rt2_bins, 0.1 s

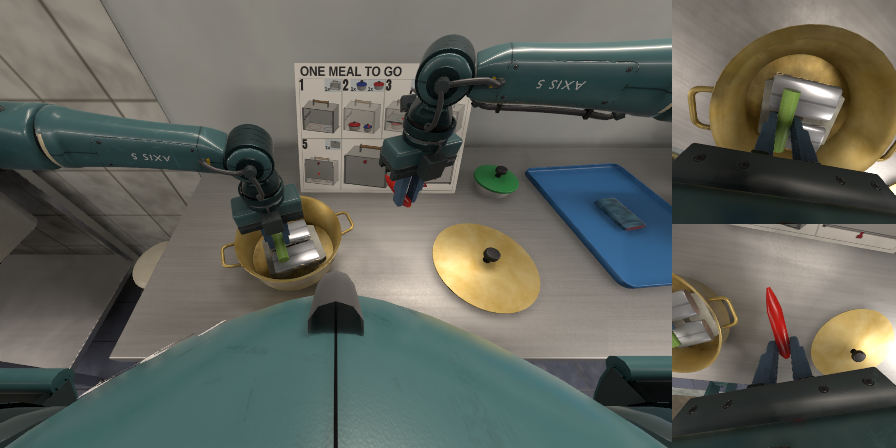R 422 -129 151, 0 0 -100, 35 -94 0, 17. L 385 118 62, 0 0 -100, 35 -94 0, 20. Base. Head 0 52. Camera 104 0 474, 62 0 -79, 0 -100 0

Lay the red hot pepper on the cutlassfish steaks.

0 128 128 128 128 128 128 222 128 128 127 128 128 128 215 128 128 128 128 128
